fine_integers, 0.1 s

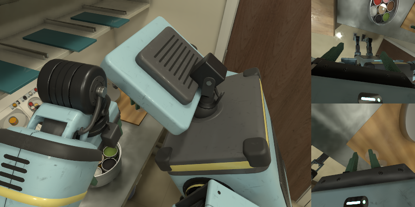R 442 -260 941, 0 0 -100, 83 -56 0, 32. L 308 218 1206, 0 -21 -98, -2 -98 21, 110. Base. Camera 129 464 1582, 22 -75 -63, -95 -31 4
44220,-26014,94067,-27745,-14681,-42,3162,30848,21776,120602,29287,-273,99,11000,0,0,0

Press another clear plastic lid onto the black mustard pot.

43921,-29486,93251,-27776,-14684,7,3162,30827,21811,120592,29294,-272,98,11000,-11,-9,-1
